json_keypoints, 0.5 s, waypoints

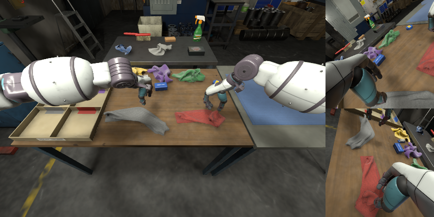R 639 -283 896, -19 -23 -95, 57 76 -30, 27, tips 21 35 153, 30 82 155, 6 82 154. L 671 91 935, -1 0 -100, -96 29 1, 44, tips 22 -25 154, 30 -90 155, 6 -90 155. Base. Head 0 50. Camera 205 0 1407, 64 0 -77, 0 -100 0
{"right": {"points": [661.9, -255.2, 1010.4, 625.5, -300.9, 903.0, 652.2, -265.3, 888.9], "thumb": [20.8, 34.7, 153.4], "index": [29.8, 81.6, 154.6], "middle": [5.9, 81.8, 154.3]}, "left": {"points": [672.2, 90.8, 1054.6, 640.7, 100.2, 934.8, 702.2, 81.7, 934.4], "thumb": [21.6, -25.4, 153.5], "index": [30.0, -90.1, 154.8], "middle": [5.9, -90.1, 154.5]}, "base": [0.0, 0.0, 0.000], "head": [0.001, 0.879]}

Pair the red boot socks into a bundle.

{"right": {"points": [618.8, -302.9, 1024.7, 602.2, -330.8, 905.3, 632.5, -279.0, 904.1], "thumb": [21.4, 26.4, 153.5], "index": [29.8, 89.1, 154.6], "middle": [5.8, 89.4, 154.3]}, "left": {"points": [672.4, 90.8, 1054.4, 641.0, 100.3, 934.6, 702.3, 81.9, 934.2], "thumb": [21.7, -25.3, 153.5], "index": [30.0, -90.2, 154.8], "middle": [5.9, -89.9, 154.5]}, "head": [-0.001, 0.878]}
